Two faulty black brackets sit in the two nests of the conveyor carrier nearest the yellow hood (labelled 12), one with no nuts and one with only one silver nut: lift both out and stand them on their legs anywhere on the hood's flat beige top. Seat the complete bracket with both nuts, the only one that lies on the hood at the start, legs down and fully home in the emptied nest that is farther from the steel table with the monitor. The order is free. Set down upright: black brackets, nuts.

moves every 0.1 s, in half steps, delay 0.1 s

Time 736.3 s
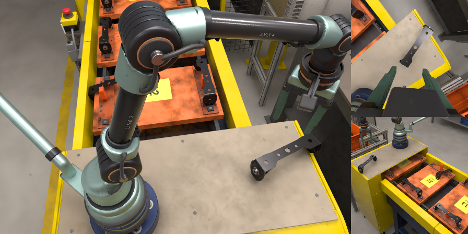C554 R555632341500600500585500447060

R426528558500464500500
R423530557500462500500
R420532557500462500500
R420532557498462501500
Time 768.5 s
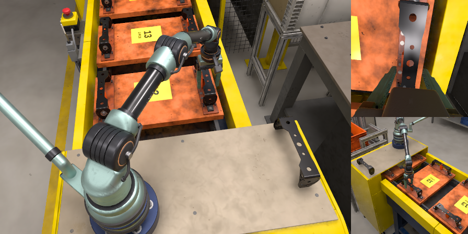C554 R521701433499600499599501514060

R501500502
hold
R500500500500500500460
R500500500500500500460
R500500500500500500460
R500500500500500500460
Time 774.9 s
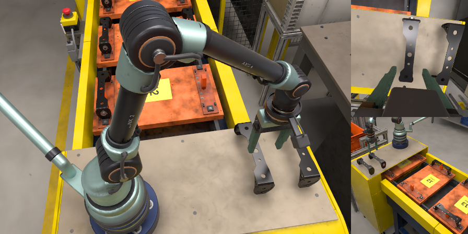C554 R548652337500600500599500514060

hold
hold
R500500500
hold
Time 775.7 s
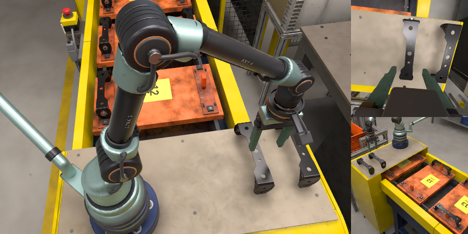C554 R548652337499600500599501514060

done
